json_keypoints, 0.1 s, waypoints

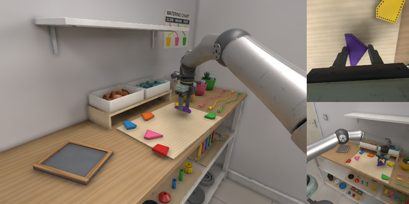R 569 -467 54, 0 0 -100, -10 -99 0, 50. Base. Camera 178 301 401, 57 -74 -36, -79 -62 3
{"arm": {"points": [568.7, -466.7, 173.7, 572.1, -431.9, 53.7, 565.1, -501.2, 53.6]}, "base": [0.0, 0.0, 0.000]}

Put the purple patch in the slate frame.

{"arm": {"points": [573.9, -414.0, 225.0, 577.4, -380.9, 104.9, 571.1, -447.5, 105.0]}}
